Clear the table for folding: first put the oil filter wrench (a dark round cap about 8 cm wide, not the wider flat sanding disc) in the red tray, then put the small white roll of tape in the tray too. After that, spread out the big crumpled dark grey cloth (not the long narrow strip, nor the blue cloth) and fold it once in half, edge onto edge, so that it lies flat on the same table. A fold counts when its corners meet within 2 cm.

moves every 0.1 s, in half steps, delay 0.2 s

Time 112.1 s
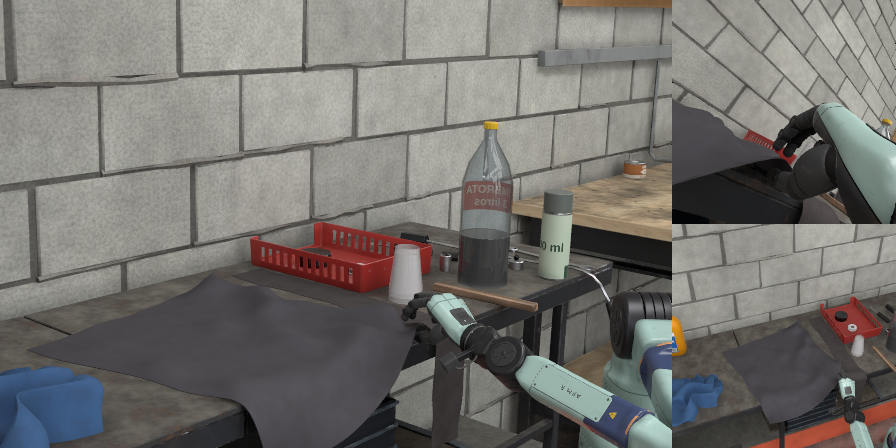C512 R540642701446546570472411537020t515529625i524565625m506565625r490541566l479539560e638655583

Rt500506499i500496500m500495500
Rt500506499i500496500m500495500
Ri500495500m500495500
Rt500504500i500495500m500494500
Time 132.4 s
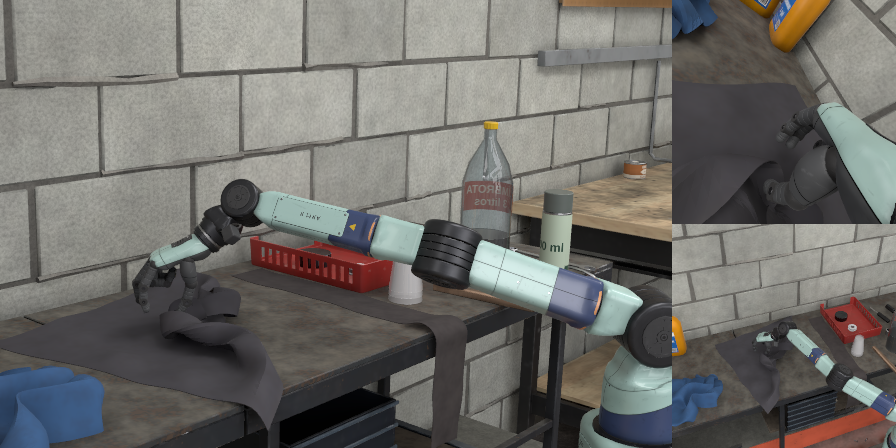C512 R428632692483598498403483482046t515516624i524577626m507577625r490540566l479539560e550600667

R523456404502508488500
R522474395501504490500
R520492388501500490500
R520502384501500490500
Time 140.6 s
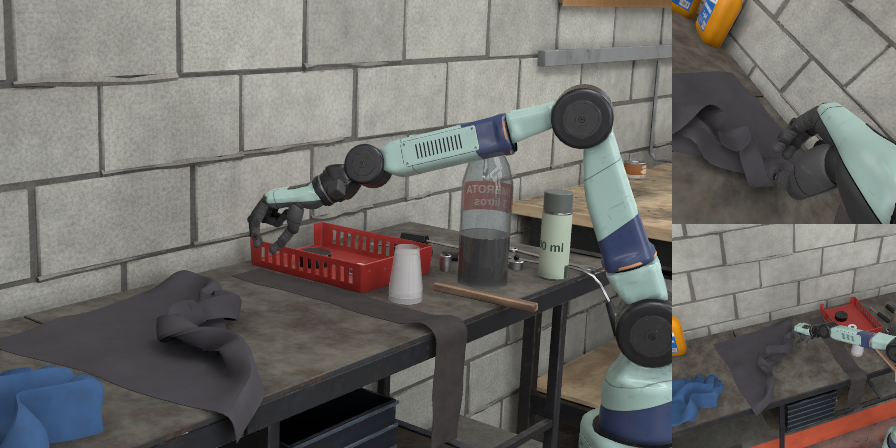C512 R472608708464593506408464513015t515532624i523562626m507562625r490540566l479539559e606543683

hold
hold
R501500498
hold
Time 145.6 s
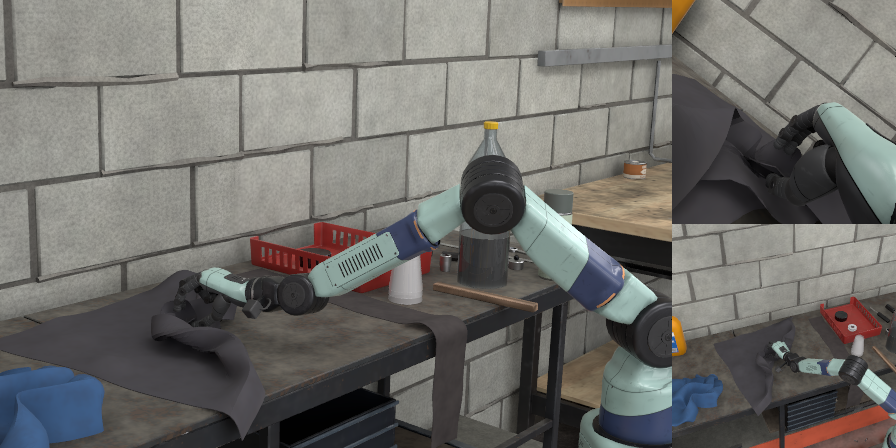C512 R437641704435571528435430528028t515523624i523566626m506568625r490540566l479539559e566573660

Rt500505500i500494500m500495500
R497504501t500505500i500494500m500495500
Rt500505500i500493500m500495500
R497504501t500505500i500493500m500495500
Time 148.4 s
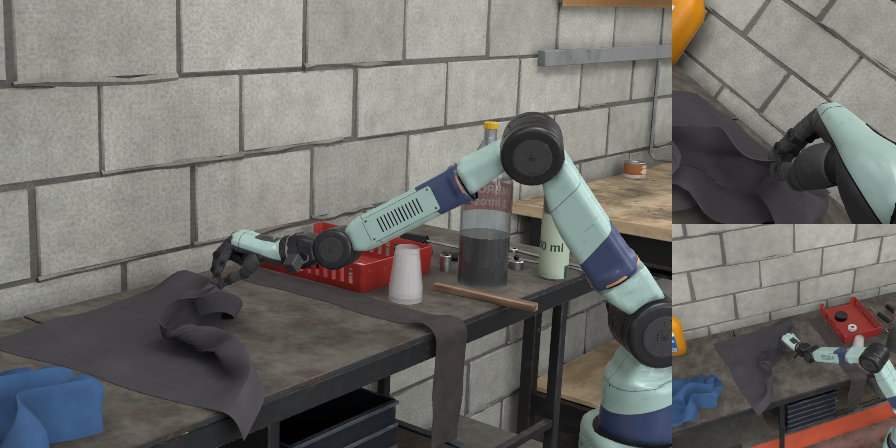C512 R452623706436575520429433522000t515537625i525548625m506551626r490543556l478542551e583555670

hold
R504496501501498498500
Rm498478486
hold
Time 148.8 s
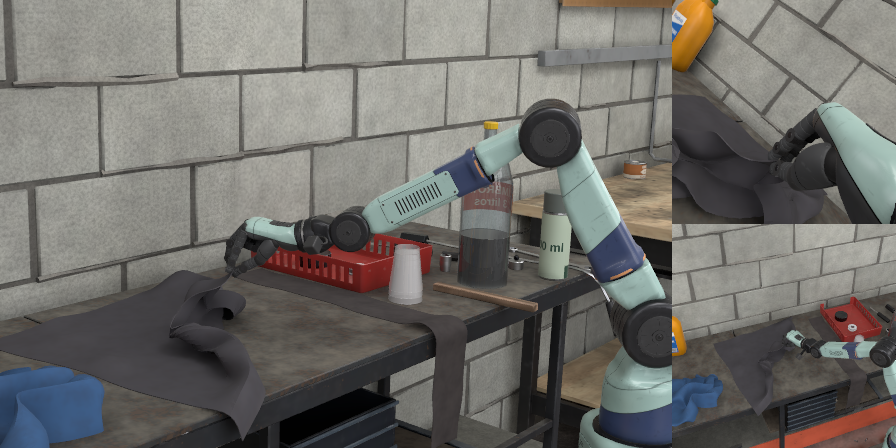C512 R457618706438577515426436518000t515537625i525548625m506551626r490543556l478542551e592549678

hold
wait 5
R526486511499496497500
R549470524499490496500
R574454537498486493500
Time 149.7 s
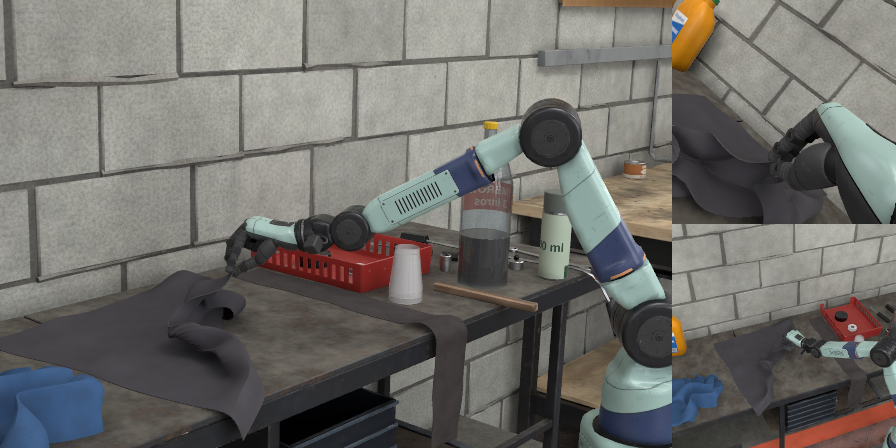C512 R458618706438577515425436518000t515537625i525548625m506551626r490543556l478542551e592549678

R582450539499482491500
R577454536499484491500
R567458532498486493500
R557464524498488493500
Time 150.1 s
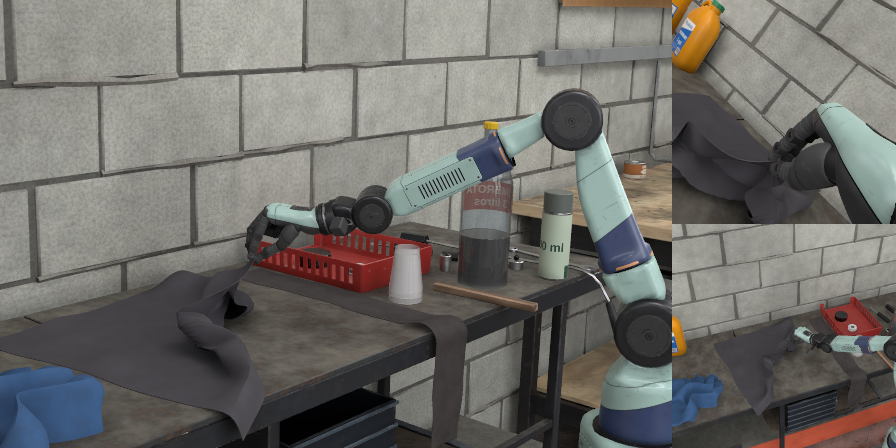C512 R468612711440579510422439513000t515537625i525548625m506551626r490543556l478542551e602545687

R553470525498488493500
R551470522500488494500
R550470526500490494500
R551468524499490496500
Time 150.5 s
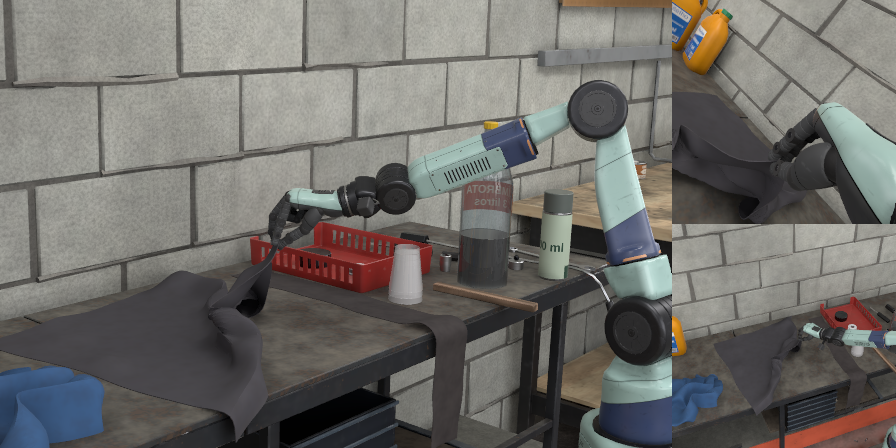C512 R479606716443582505418443507000t515537625i525548625m506551626r490543556l478542551e619543704

R562466528498488493500
R577462529498484493500
R589462529498482493500e609592653
R594468527499482496500e605596630
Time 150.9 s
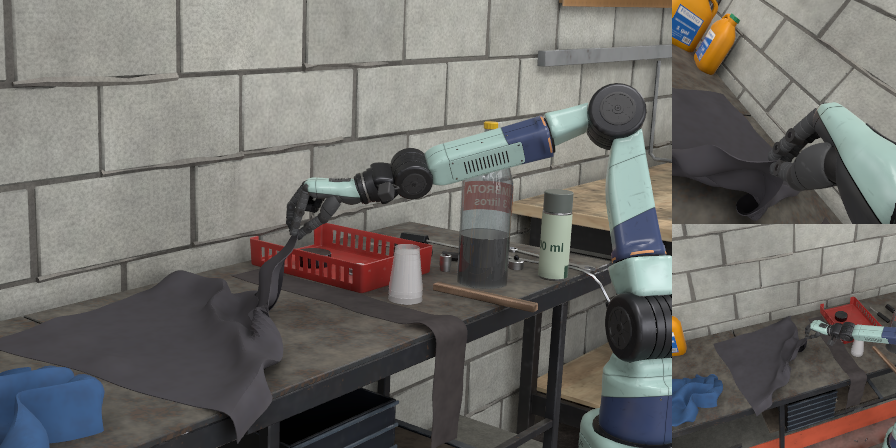C512 R487603719445584502416445503000t515537625i525548625m506551626r490543556l478542551e628547717

R596480521499482496500
R597494515499484496500
R599504509499484496500
R599512503499484496500
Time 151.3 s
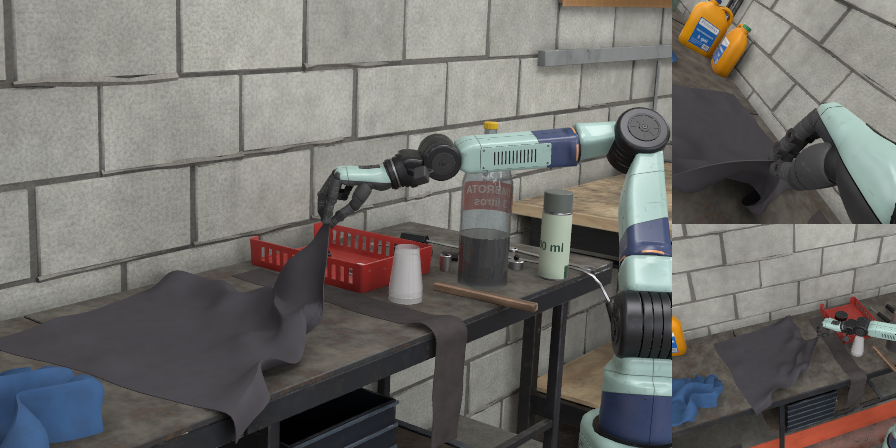C512 R504598724448585497415448494000t516537625i524548625m506549625r490543556l478542551e649564741

R599516501500482494500m499488492
R599518501500482494500
R599518501500484494500
R599518501500484494500
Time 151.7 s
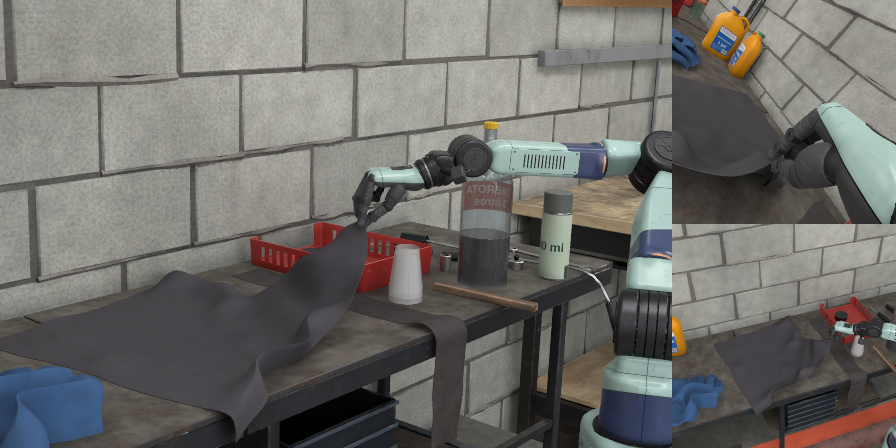C512 R518599724450586494414450488000t515541625i525549625m505543622r490543556l478542551e660572747

R591516500499484496500e568584524
R578514502499486496500e554576521
R552510502t506539477
hold
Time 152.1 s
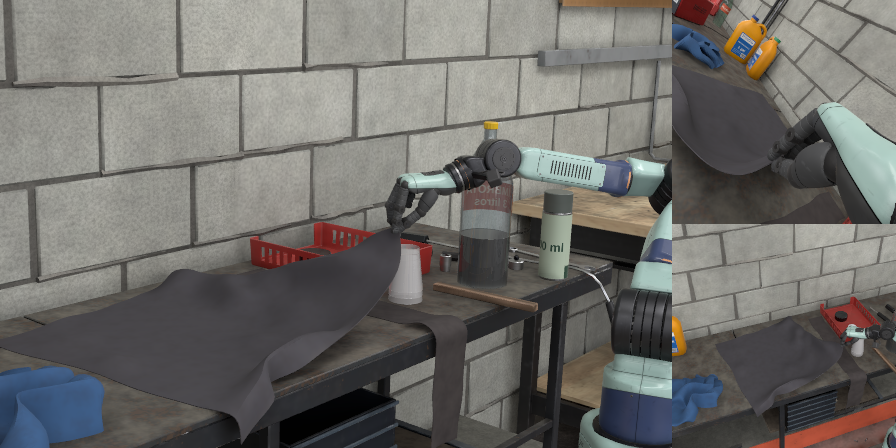C512 R533602724453588490415452480000t515542624i525550625m505543622r490543556l478542551e673585751

R511502500
hold
hold
hold
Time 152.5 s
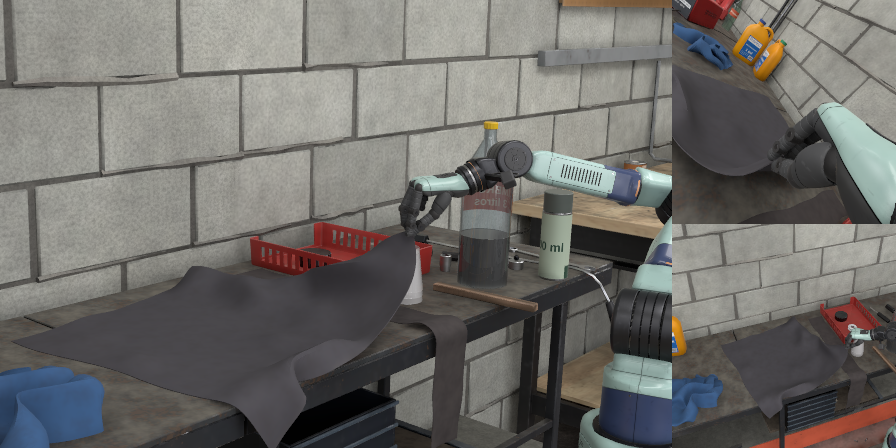C512 R538603725454588488415453478000t515541624i525550625m505543622r490543556l478542551e677592753

hold
hold
hold
hold
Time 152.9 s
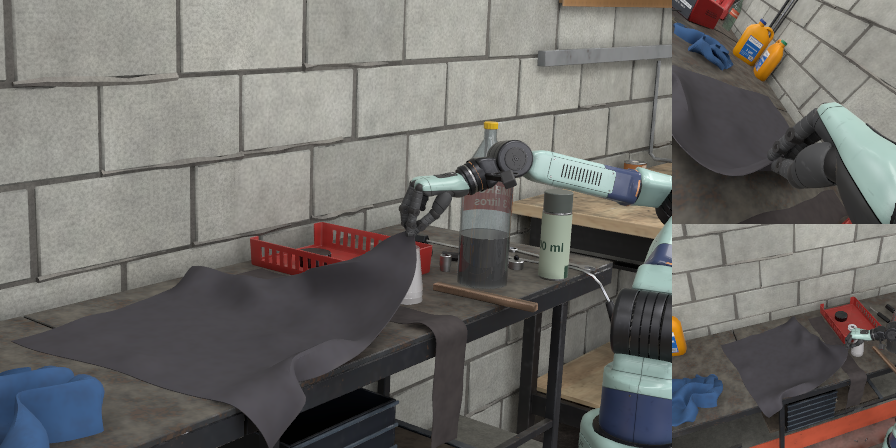C512 R539603724454588488415453478000t515541624i525550625m505543622r490543556l478542551e677592753

hold
hold
hold
hold
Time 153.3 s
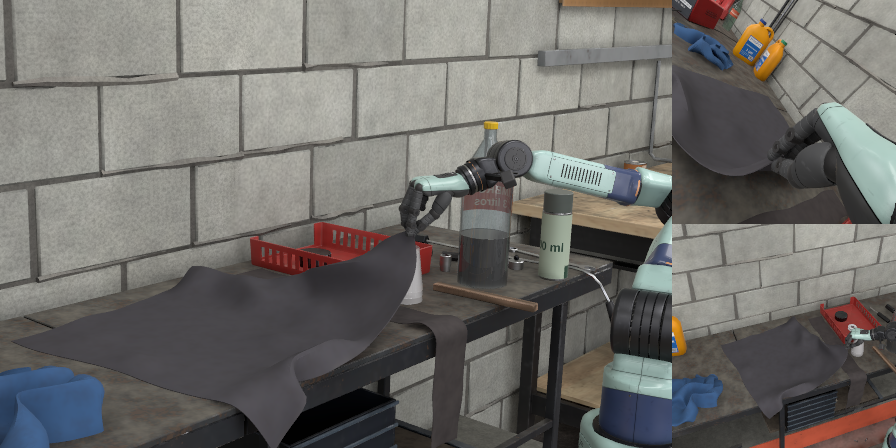C512 R539603724454588488415453478000t515541624i525550625m505543622r490543556l478542551e677592753

hold
hold
hold
hold
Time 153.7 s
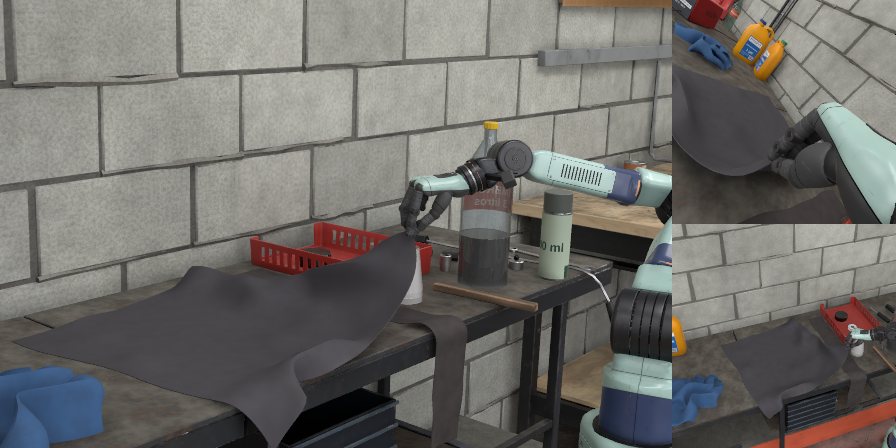C512 R539603724454588488415453478000t515541624i525550625m505543622r490543556l478542551e677592753

hold
hold
hold
hold
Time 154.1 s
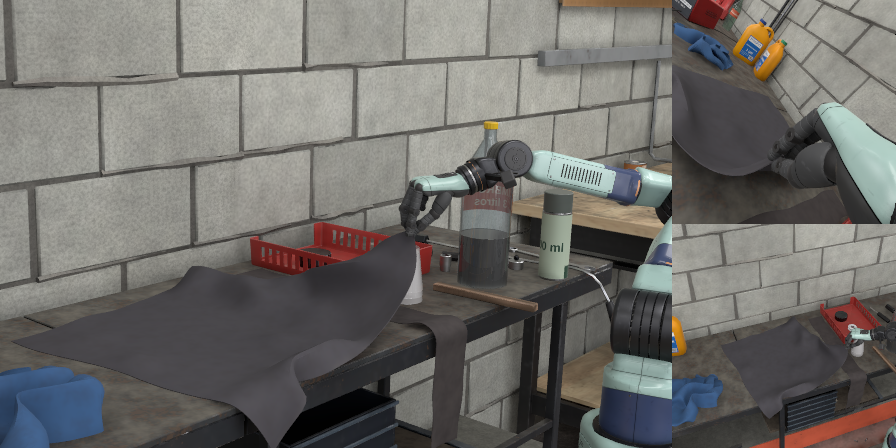C512 R539603724454588488415453478000t515541624i525550625m505543622r490543556l478542551e677592753

hold
R506524494499502496500
R514550486501506492500
R522572480501508490500
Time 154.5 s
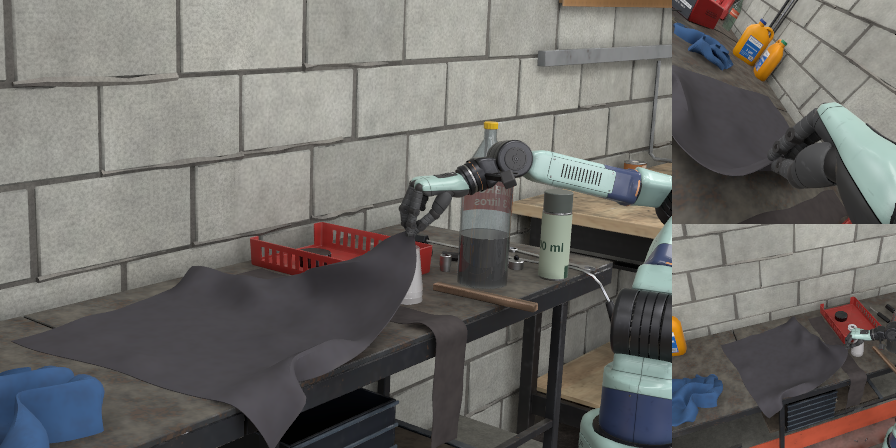C512 R539604724455588488414453478000t515542624i525550625m505543622r490543556l478542551e677592753

R525580477502510488500
R525582477502510488500
R524582474502510488500
R521578476501508490500
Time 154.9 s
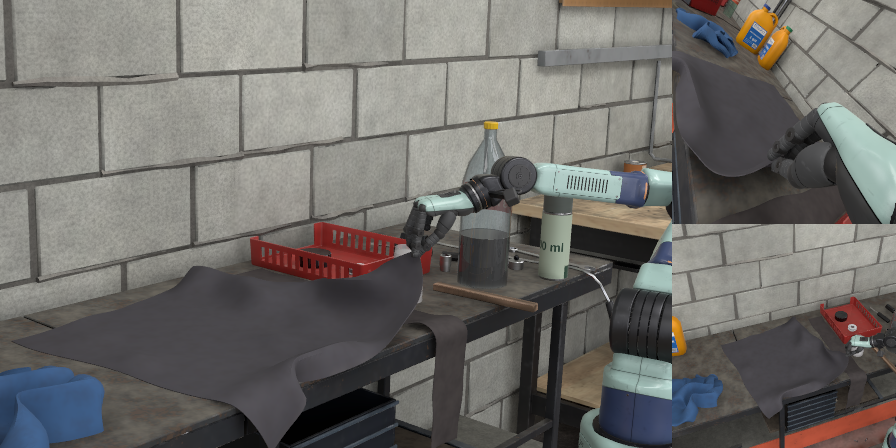C512 R542616721460591491411459482000t515542624i525550625m505543622r490543556l478542551e682587748

R521572478501508490500
R518566479501508492500
R518562479501508492500
R517560481503508492500
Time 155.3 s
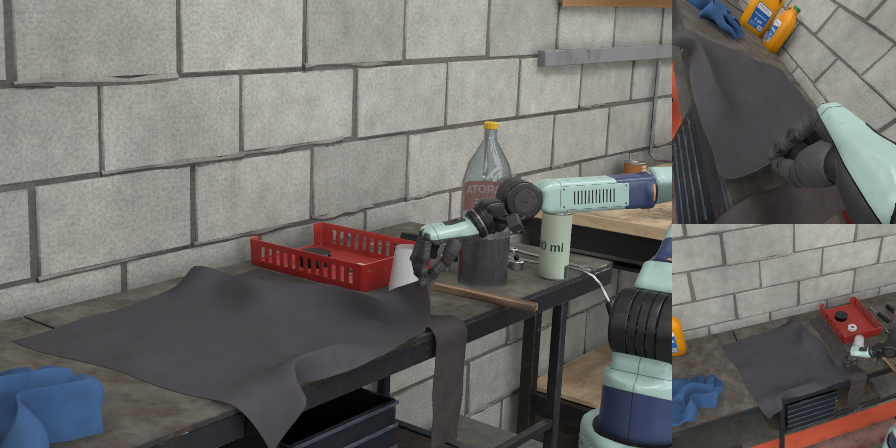C512 R545627718464593494408463485000t515542624i526550626m505543622r490543556l478542551e683582743

R517560481502508494500
R516558480502508494500
R515554482500508494500
R511538487
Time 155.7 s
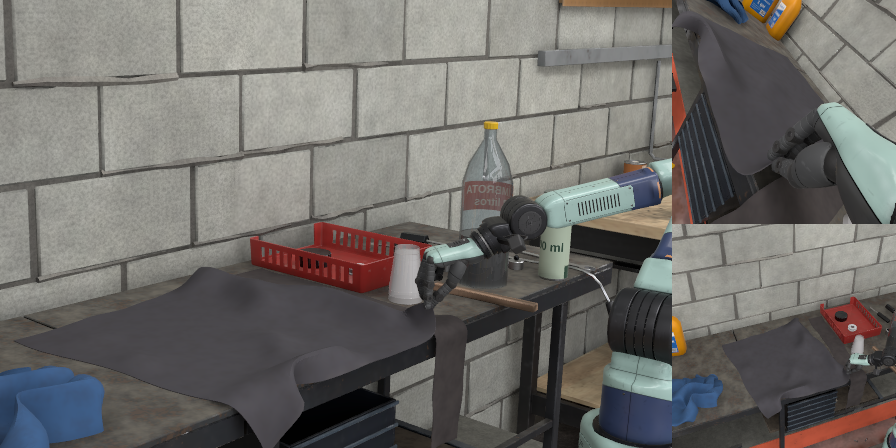C512 R548636715467594496406467489000t515542624i526550626m505543622r490543556l478542551e682573737

hold
hold
hold
hold
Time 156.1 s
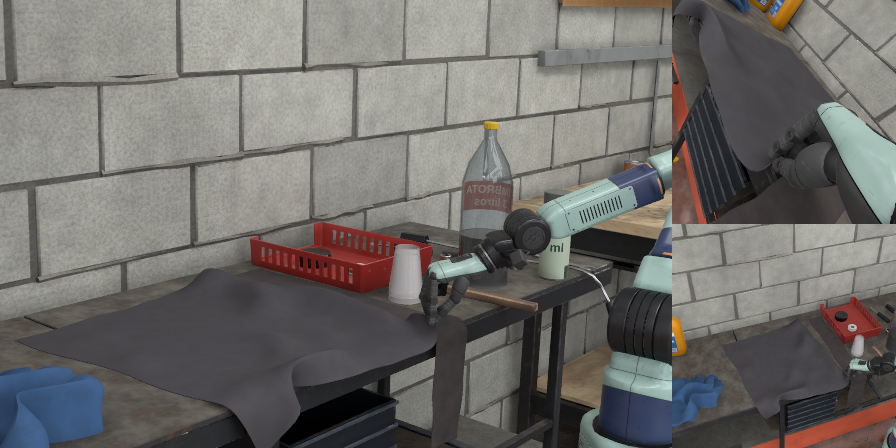C512 R550642713469595497405469492000t515543624i526550626m505543622r490543556l478542551e680565730

hold
hold
hold
hold
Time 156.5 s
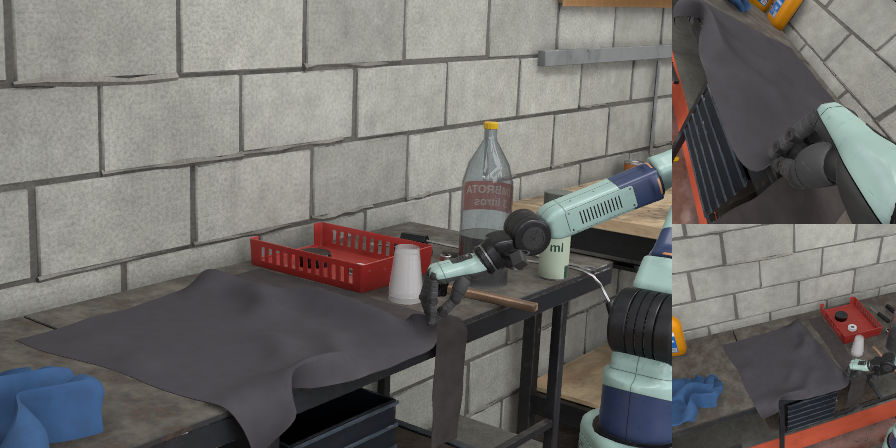C512 R550642713470595497405469492000t515543624i526550626m505543622r490543556l478542551e680565730

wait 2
R490504503
R483506505
R478508507
R480508508
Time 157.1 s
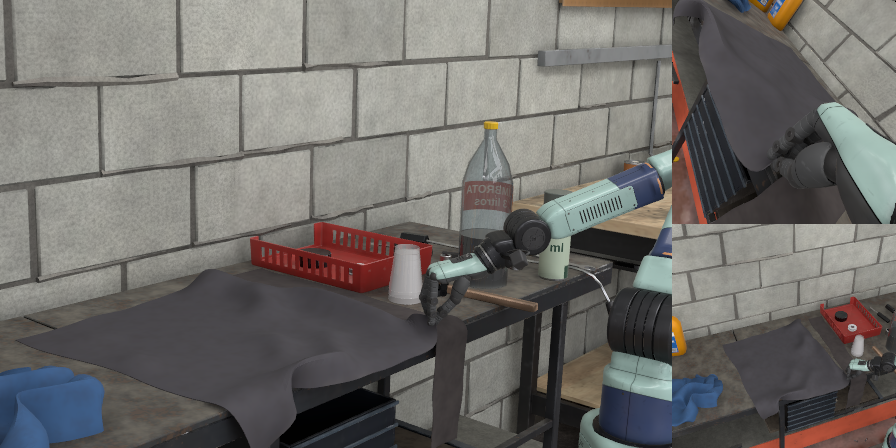C512 R550642713469595497405469492000t515543624i526550626m505543622r490543556l478542551e679565730

R485506505
hold
hold
hold
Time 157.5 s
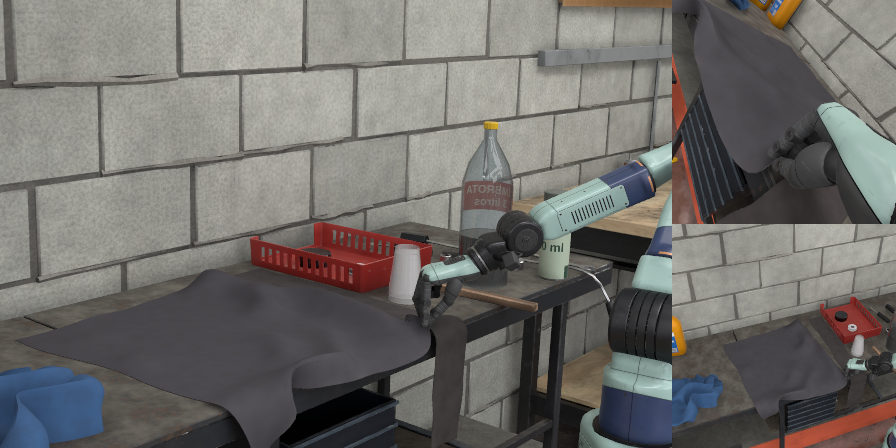C512 R547644714470595497405469492000t515543624i526550626m505543622r490543556l478542551e674563731

hold
Rt504528485i493485493m500495495r500499502l500499501
R499500502t501505496i498502499m501510501r500498506l500500503
Rt500486501i497512500m501522503l501498504
Rt500481502i496516500m500517503r500499507l501498507
Rt500478502i497515499m501518503
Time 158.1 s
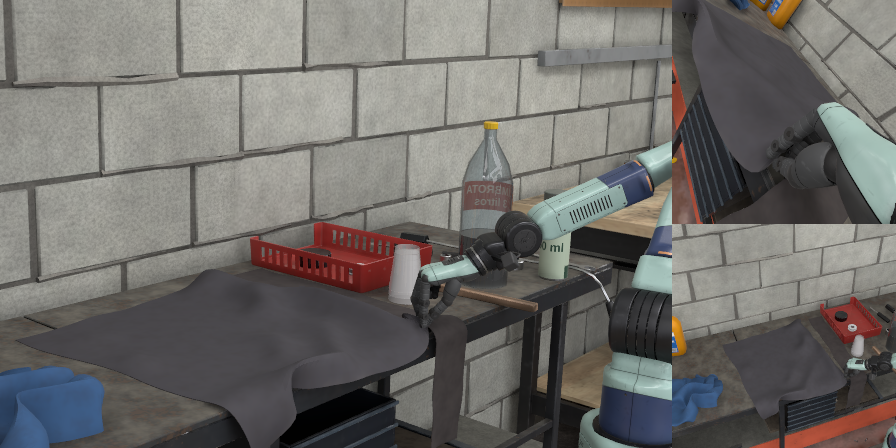C512 R546644714470595497405470492000t515545623i528551626m505545622r490542558l478541552e674563731

Rt500491500i497511498m501511501r500499503
Rt500498500m502508501r500500502
Rt500502500r500500501
Ri499500500
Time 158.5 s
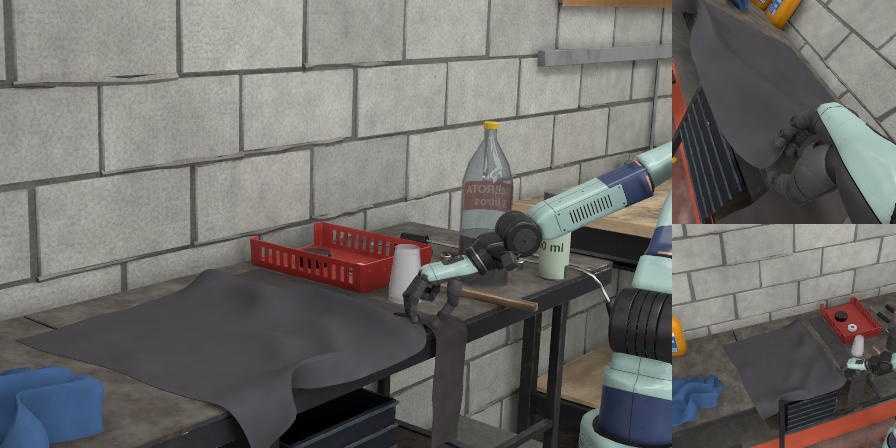C512 R546644714470595497405469492029t515525624i524569625m506568625r490541565l478539559e674563731

Ri499498501m501500500
Ri499497501m501498500
Ri500496501
Ri500496500m501498500
Ri500496500m501498500
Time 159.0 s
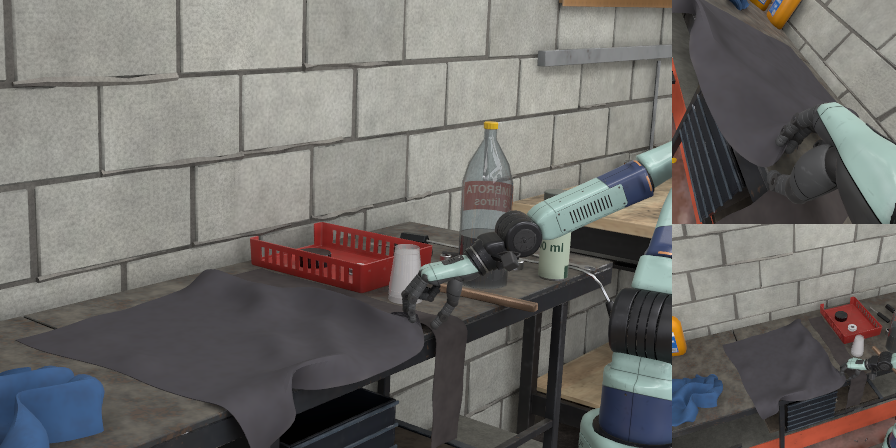C512 R546644714470595497405469492029t515527624i523571625m506570626r490540566l479539559e674563731

R504496499i500496500
R519486500m500499500e536526506
R533472503e559542508
R537462503i499497499e569550508
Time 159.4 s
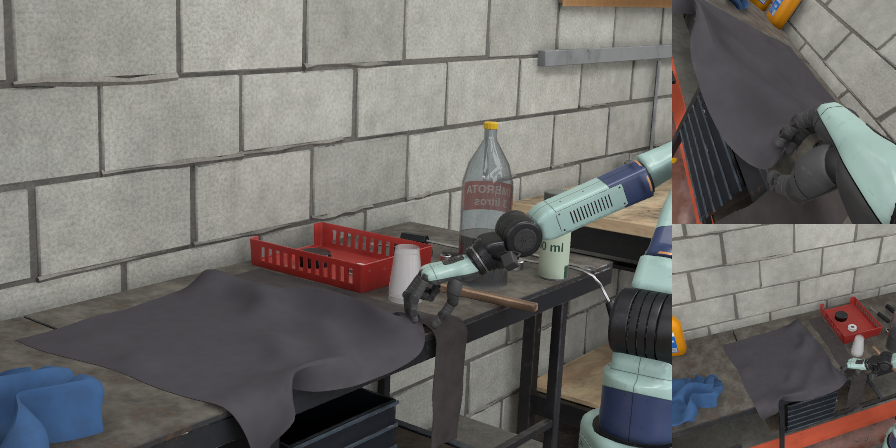C512 R547643714470595497405469492026t515527624i524568626m507567625r490540566l479539559e675563731

R526450499501502498500m500501500e554538502
R503432492500504494500
R481414487501506490500
R466402484500506487500
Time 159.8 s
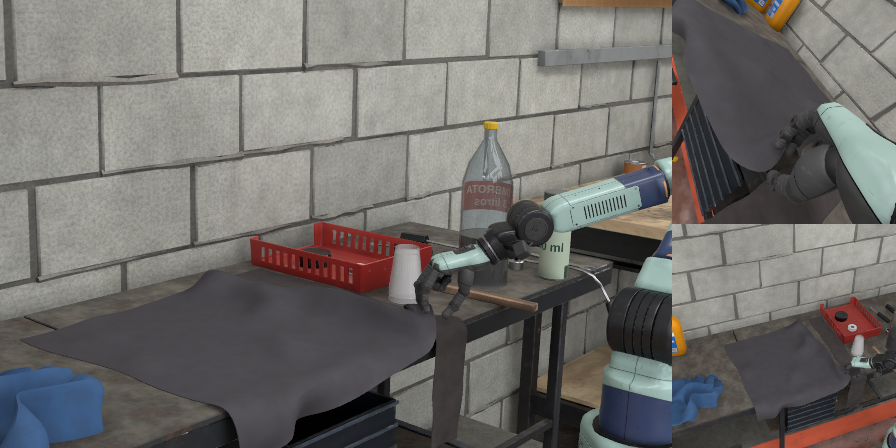C512 R552636714470595498405470493024t515527624i523566625m506566625r490540566l479539559e685570732

R462402480501506485500i500499500m500502500
R466414482500504487500i501499500
R474434484501504492500i501500500
R484460490499502496500m500501501
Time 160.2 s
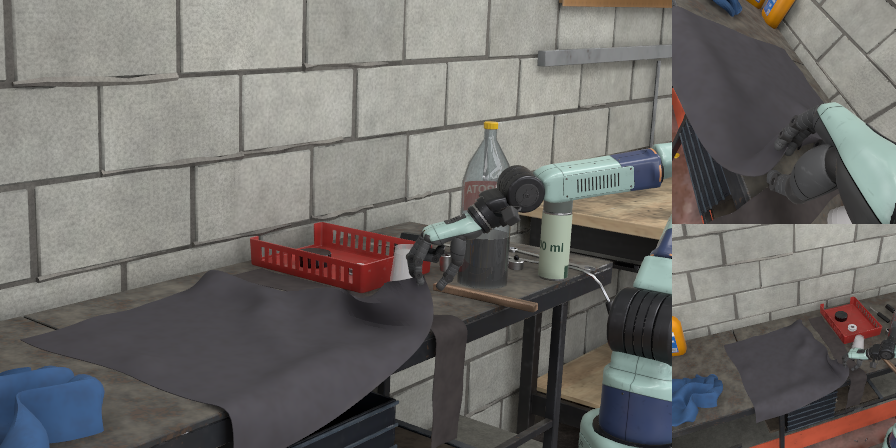C512 R547622712477597499403477496025t515527624i523565625m507567625r490540566l479539559e681566731

Rm500500501
hold
hold
Ri500501500
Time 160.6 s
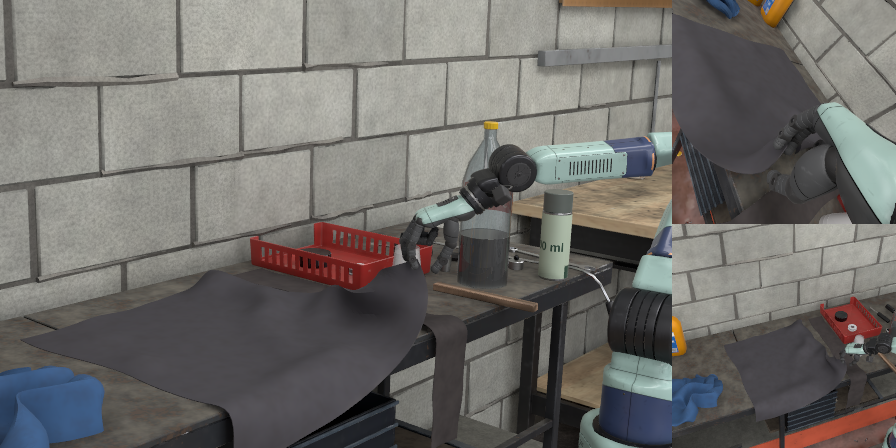C512 R545616710480598499402480497025t515527624i524566625m506568626r490540566l479539559e677563729

hold
hold
Rm500499499
hold
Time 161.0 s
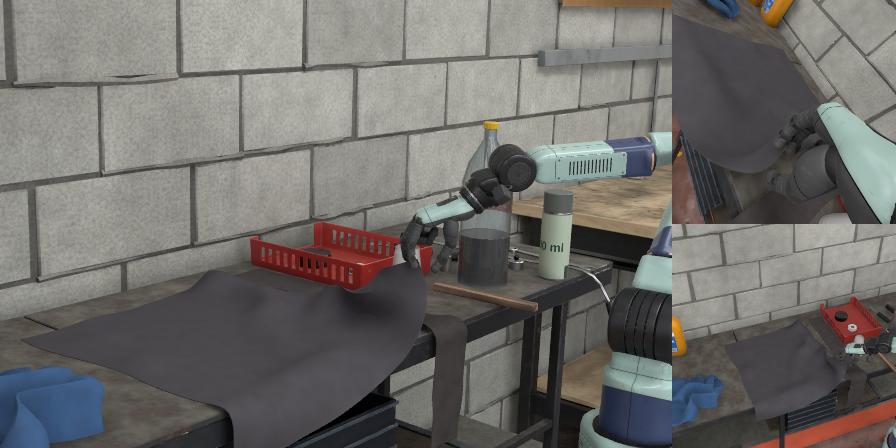C512 R545616710479598499402479497025t515527624i524567625m506568626r490540566l479539559e677563729

hold
Rm500499500
hold
hold
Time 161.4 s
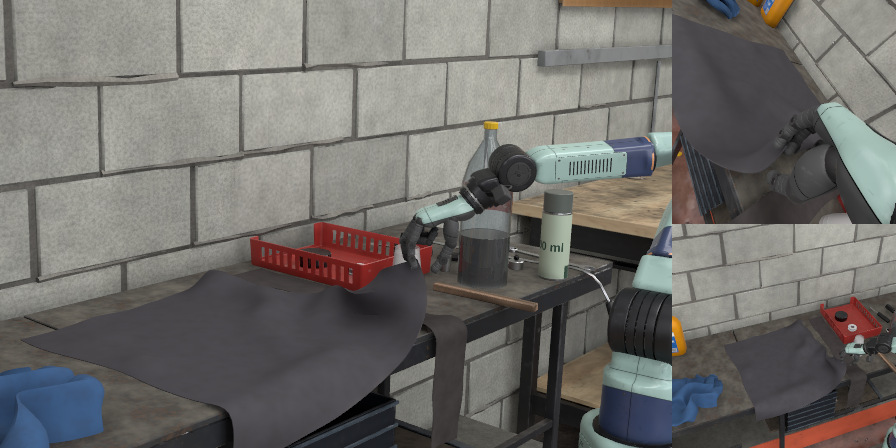C512 R545616710479598499402479497025t515527624i524567625m506567625r490540566l479539559e677563729

Ri499500501
hold
hold
hold
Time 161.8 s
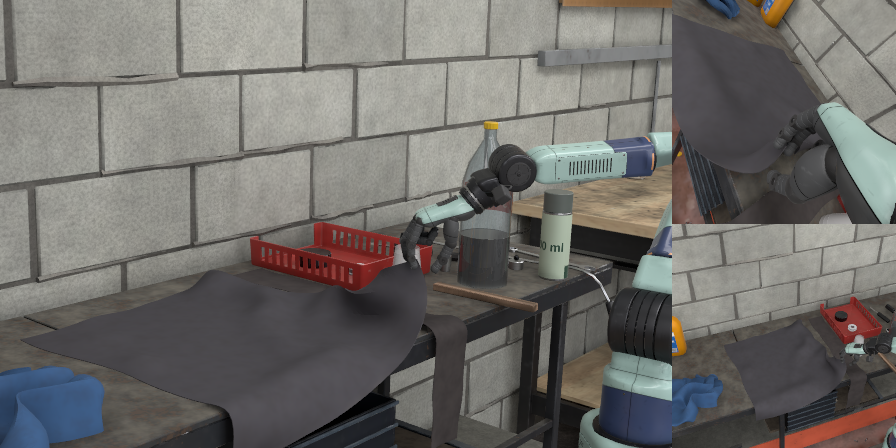C512 R545616710479598499402479497025t515527624i523567626m506566625r490540566l479539559e677563729

Ri500500499
Rm500501500
hold
hold
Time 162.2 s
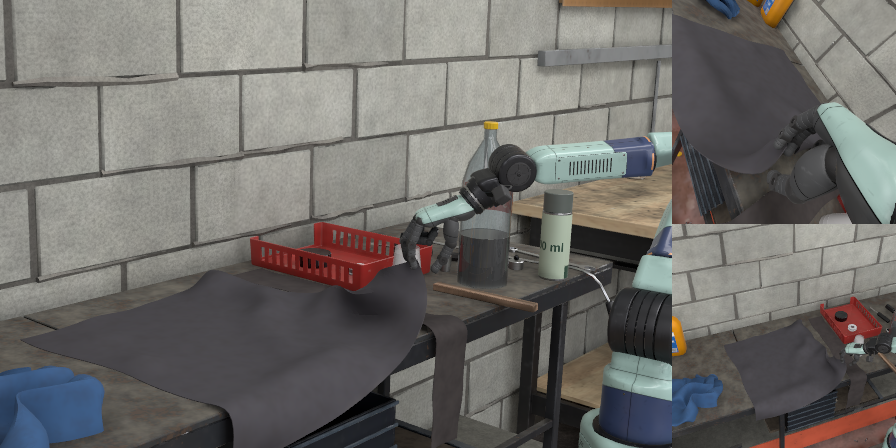C512 R545616710479598499402479497025t515527624i523567625m506566625r490540566l479539559e677563729

Ri500499500
hold
hold
hold
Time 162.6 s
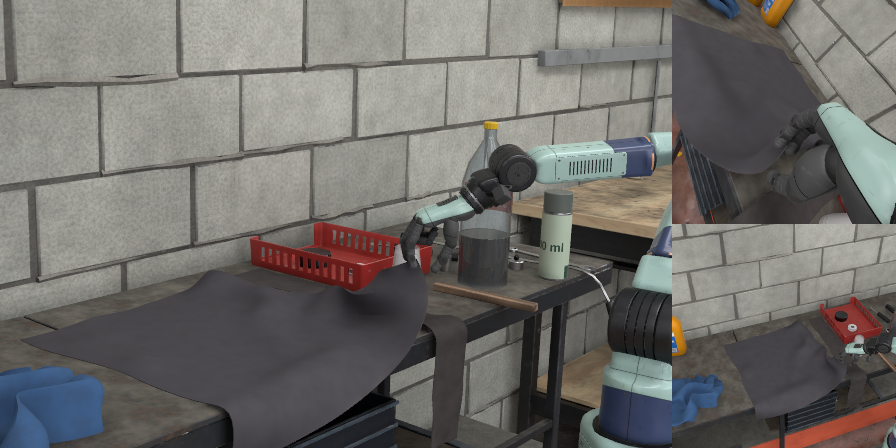C512 R545616710479598499402479497025t515527624i523567625m506567625r490540566l479539559e677563729

R508526503
R518552504
R524576504
R528584506
R528588504
R528586504i501499499
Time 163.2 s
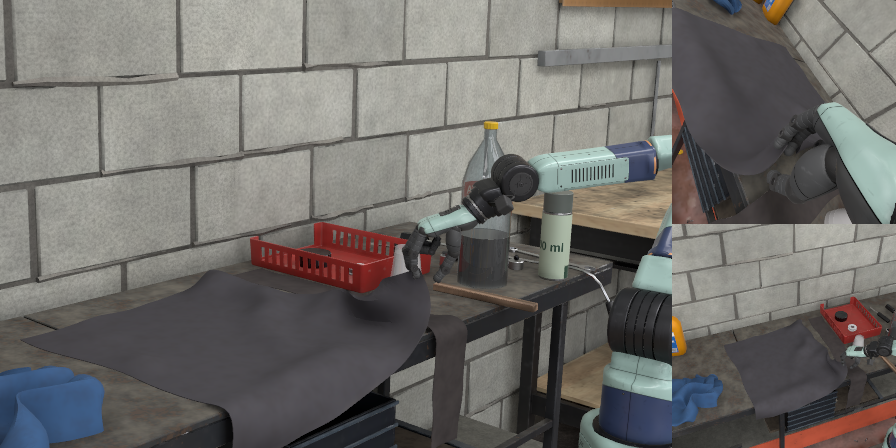C512 R547622711479598499402479497025t515527624i523567625m506567625r490540566l479539559e678563729

R527580503
R522572504502502501500i501500500
R516550502i499500501
Ri499500501
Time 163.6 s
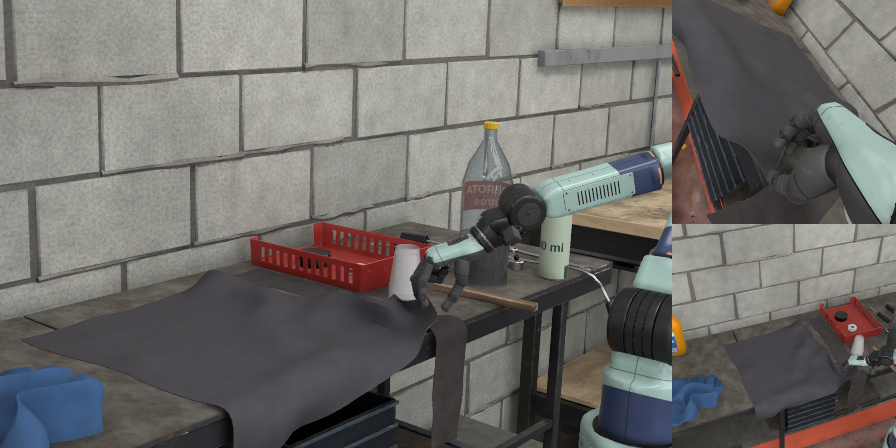C512 R551636712479598499402479497025t515527624i524566625m506567625r490540566l479539559e679563727

R504508501500500500500
hold
hold
hold
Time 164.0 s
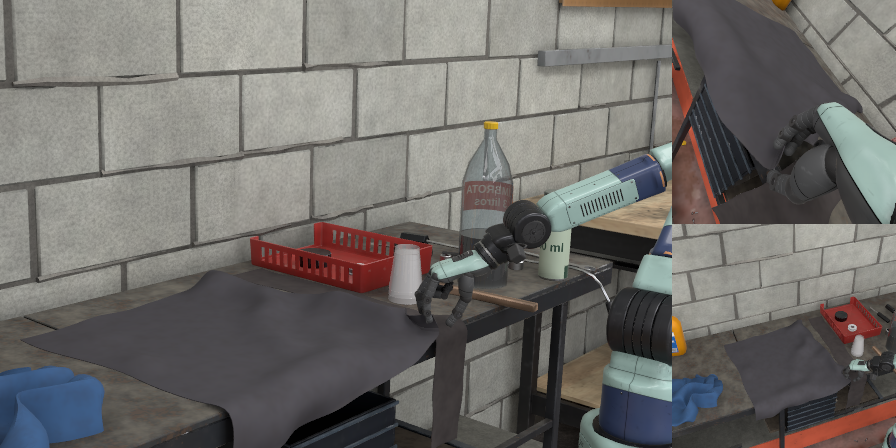C512 R553642712479598500402479498025t515527624i524567626m506567625r490540566l479539559e679560725

Ri497510499m498491500
Ri497517501
Ri497517501m498491500
Ri499511501
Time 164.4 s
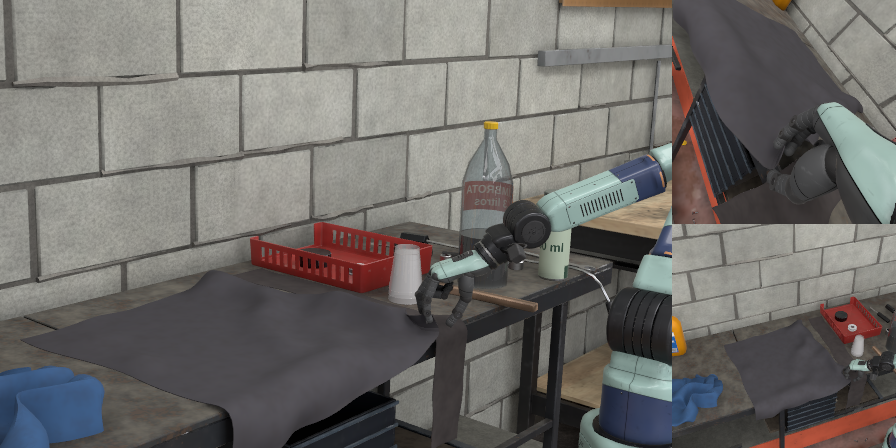C512 R553642712479598500402479498026t515527624i522572625m505563625r490540566l479539559e679561725

Ri500509500
Ri500507500
Ri500506500
Ri500505500
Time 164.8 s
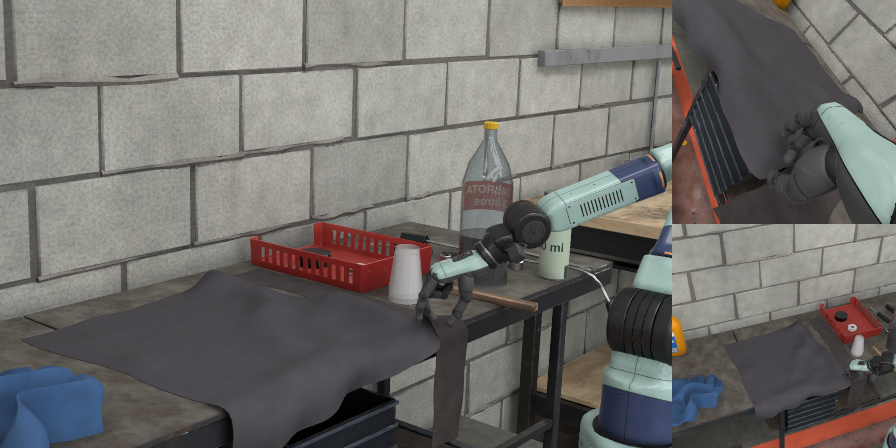C512 R553642712479598500402479498030t515527624i521587627m504557625r490540566l479539559e679561725

Ri500505500
Ri500505499
Ri500506499
Ri500506498
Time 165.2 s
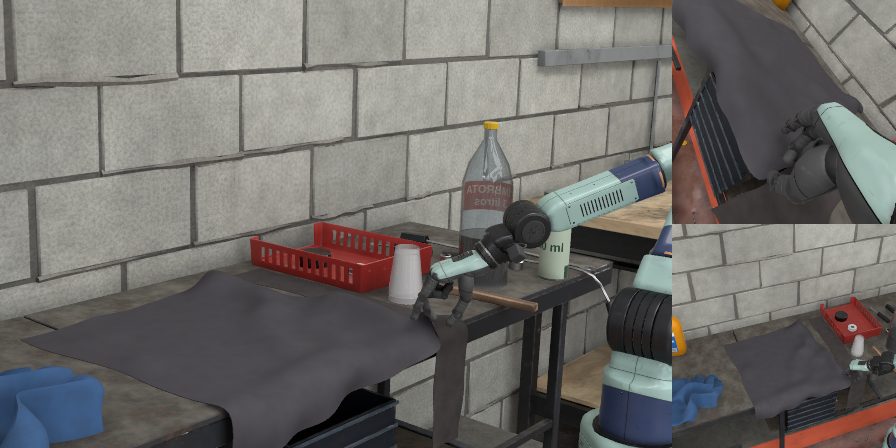C512 R553642712479598500402479498034t515527624i521595627m504557625r490540566l479539559e679561725

hold
hold
R511480500i500504499
R518460498
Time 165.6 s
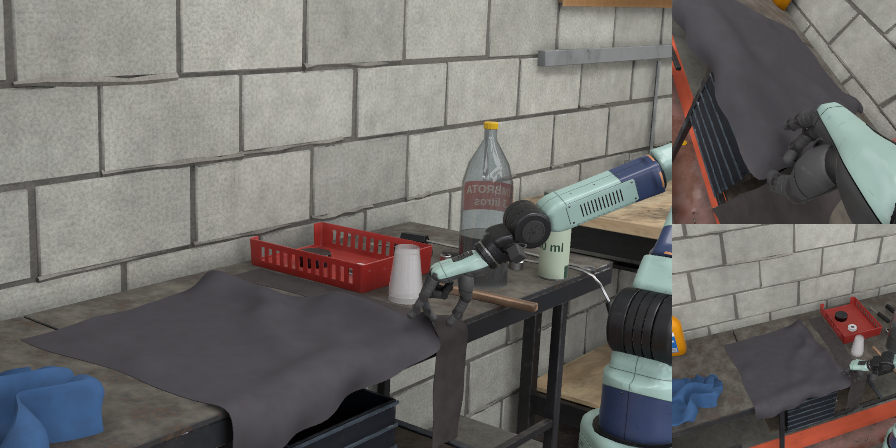C512 R553642712479598500402479498036t515527624i521599626m504557625r490540566l479539559e679561725

R511438493
R492426487
R468418482
R452414479
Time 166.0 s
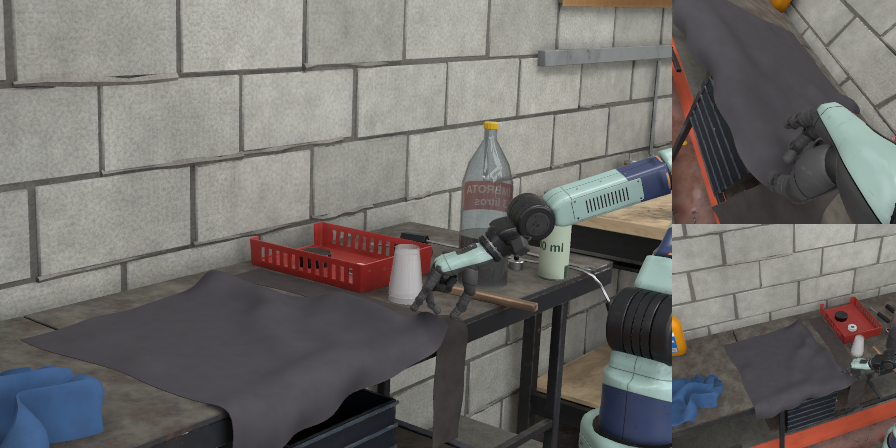C512 R555637712479598500402479498038t515527624i521603625m504557625r490540566l479539559e683564726

R448420479
R454432481
R469456487
hold
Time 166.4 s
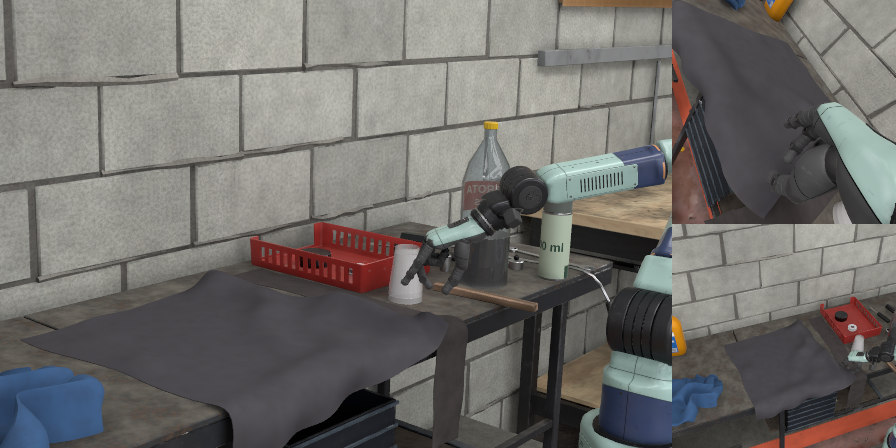C512 R549624709479598500402479498039t515527624i521604625m504557625r490540566l479539559e680562726

R494492498
hold
hold
hold
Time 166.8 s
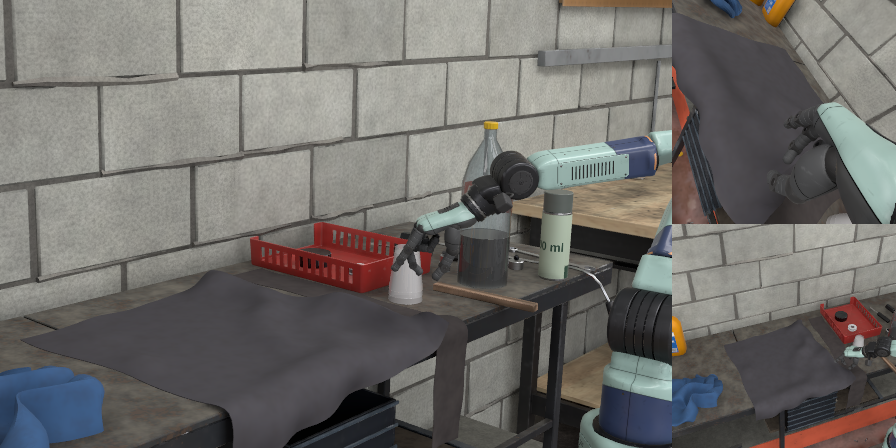C512 R545618707479598500402479498039t515527624i521604625m504557625r490540566l479539559e676560726

hold
R496502501
R491504501498498499500
R485506501499498497500
R480508502499496497500
R476510502499496496500
R469512504499496496500
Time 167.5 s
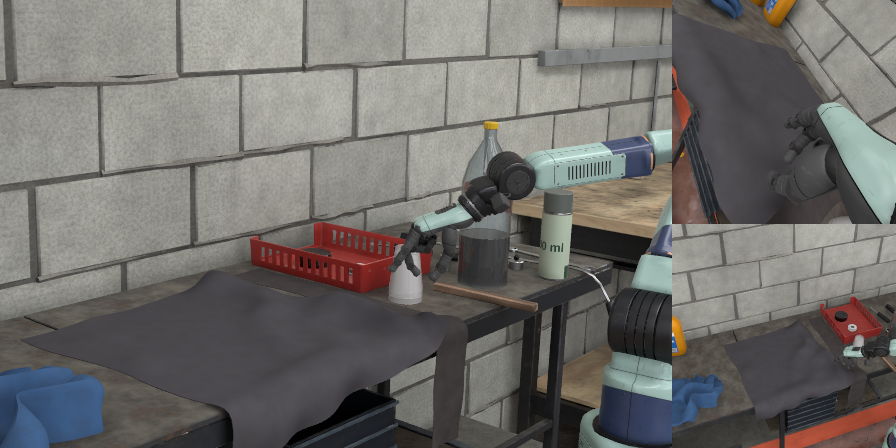C512 R544619707480598499402480497039t515527624i521604625m504557625r490540566l479539559e675560727

R463516502498496495500
R458518504499494496500
R452522504499494496500e438488512
R448524503502494494500e432484508
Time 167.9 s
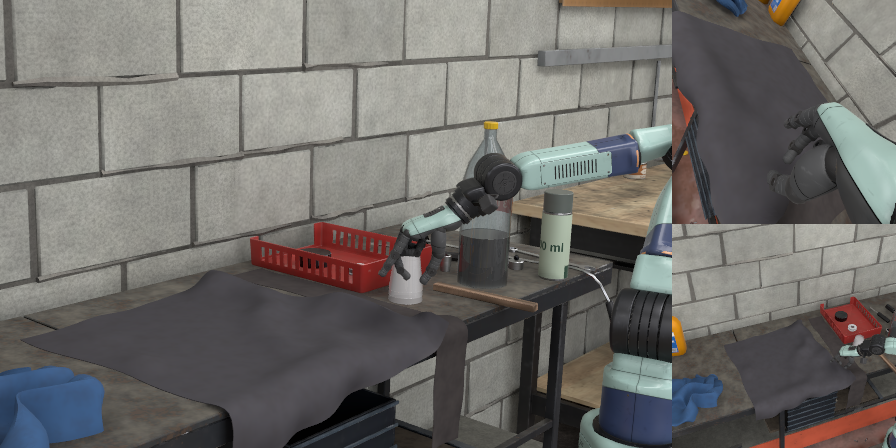C512 R539621708483598498402482495039t515527624i521604625m504557625r490540566l479539559e669559729

R444526503502494494500e425482501
R441528505505492493500e422482500
R437528503505492493500e417482494
R435528505508492494500e415482489
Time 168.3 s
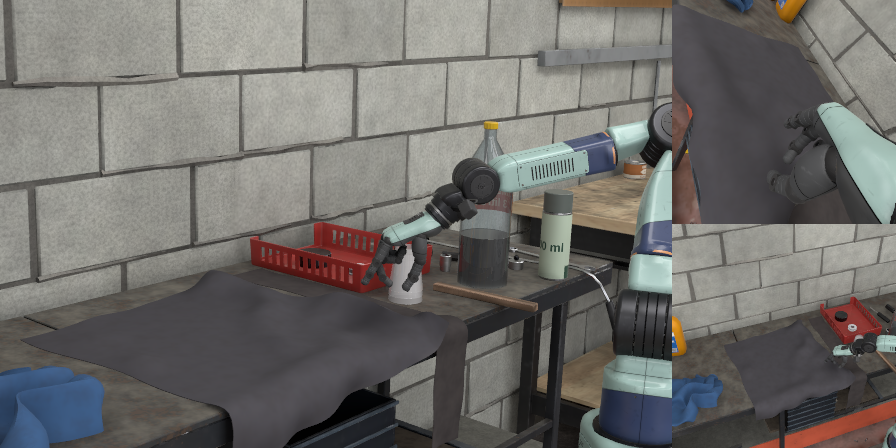C512 R529625708486599497401486490039t515527624i521604625m504557625r490540566l479539559e655556731

R431526503510492495500e412480484
R428526504512492496500e412480478
R427522504516492497500e411480469
R427518504518492498500e413480463
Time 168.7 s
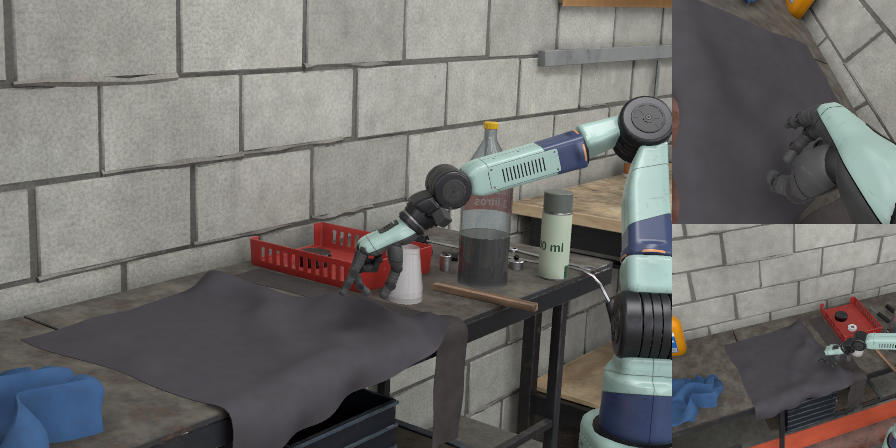C512 R520630709490599501402490486039t515527624i521604625m504557625r490540566l479539559e645554730

R427510504519492500500e418480456
R425504503521492501500e422480451
R425496503520494503500e426482446
R425492503518498502500e428484445
